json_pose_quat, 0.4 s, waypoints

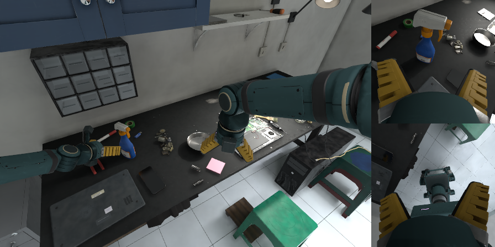R 465 -4 1125, 0 0 -100, 0 -100 0, 87. L 527 478 969, 83 -7 -55, -7 -100 2, 87. Camera 93 21 1538, 75 19 -64, 25 -97 0
{"right": {"position": [0.465, -0.004, 1.125], "rotation": [0.000, -1.000, 0.000, 0.000], "gripper": 0.087}, "left": {"position": [0.527, 0.478, 0.969], "rotation": [0.025, 0.881, -0.029, 0.471], "gripper": 0.087}}

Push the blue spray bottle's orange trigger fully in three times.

{"left": {"position": [0.547, 0.491, 0.943], "rotation": [0.064, 0.802, -0.072, 0.589]}}
